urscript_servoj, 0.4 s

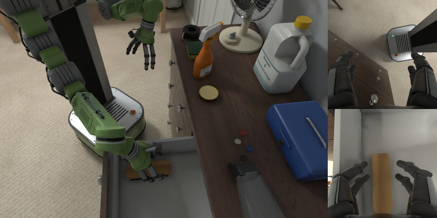R joints 13 19 42 38 55 -100 65, 682 -236 771, 35 33 -88, 69 -73 0, 65, tips 19 -40 146, 18 41 146, -18 40 147, -18 -40 147. L joints -2 -61 85 95 131 164 107, 309 98 846, -4 -37 -93, -98 20 -3, 126, tips 18 74 147, 18 -74 147, -18 -74 147, -18 74 147. Torso joints 601. Camera 887 -457 1505, -37 48 -80, 79 62 0
servoj([0.2316, 0.3341, 0.7392, 0.6576, 0.9529, -1.7402, 1.1263]) # right
rq_move(124) # right
set_thumb([0.019, -0.040, 0.146]) # right
set_index([0.018, 0.041, 0.146]) # right
set_middle([-0.018, 0.040, 0.147]) # right
set_ring([-0.018, -0.040, 0.147]) # right
servoj([-0.0269, -1.0720, 1.4843, 1.6550, 2.2783, 2.8635, 1.8704]) # left
rq_move(0) # left
set_thumb([0.018, 0.074, 0.147]) # left
set_index([0.018, -0.074, 0.147]) # left
set_middle([-0.018, -0.074, 0.147]) # left
set_ring([-0.018, 0.074, 0.147]) # left
set_torso([0.601])

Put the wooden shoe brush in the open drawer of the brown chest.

servoj([0.1765, 0.2903, 0.7979, 0.6780, 0.7893, -1.6615, 1.4289]) # right
rq_move(125) # right
set_index([0.018, 0.040, 0.146]) # right
